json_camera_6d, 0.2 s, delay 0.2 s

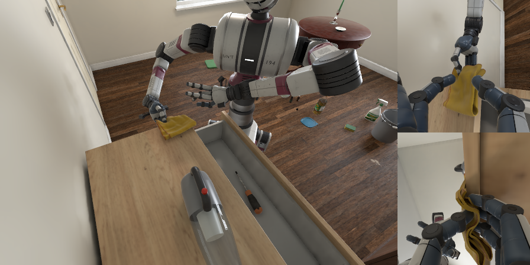R -161 -58 946, 45 47 -76, 11 82 57, 0, tips 0 6 140, 23 15 144, 0 24 146, -23 13 144. L -5 -140 909, -88 14 45, 47 38 80, 25, tips 0 22 145, 23 -101 131, 0 -20 147, -23 -101 131. Camera 826, 0 -69 -73
{"right": {"position": [-0.161, -0.058, 0.946], "rotation": [-0.886, 0.337, -0.320, 0.107, 0.817, 0.566], "gripper": 0.000, "thumb": [0.000, 0.006, 0.140], "index": [0.023, 0.015, 0.144], "middle": [0.000, 0.024, 0.146], "ring": [-0.023, 0.013, 0.144]}, "left": {"position": [-0.005, -0.140, 0.909], "rotation": [0.057, -0.915, 0.400, 0.465, 0.379, 0.800], "gripper": 0.025, "thumb": [0.000, 0.022, 0.145], "index": [0.023, -0.101, 0.131], "middle": [0.000, -0.020, 0.147], "ring": [-0.023, -0.101, 0.131]}}

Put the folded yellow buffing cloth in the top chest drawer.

{"right": {"position": [-0.160, -0.073, 0.926], "rotation": [-0.875, 0.350, -0.335, 0.024, 0.721, 0.692], "gripper": 0.000, "thumb": [0.000, 0.015, 0.135], "index": [0.023, 0.014, 0.144], "middle": [0.000, 0.012, 0.144], "ring": [-0.023, 0.012, 0.143]}, "left": {"position": [0.016, -0.122, 0.892], "rotation": [0.046, -0.941, 0.336, 0.489, 0.315, 0.814], "gripper": 0.025, "thumb": [0.000, 0.022, 0.145], "index": [0.023, -0.104, 0.128], "middle": [0.000, -0.021, 0.146], "ring": [-0.023, -0.103, 0.128]}}
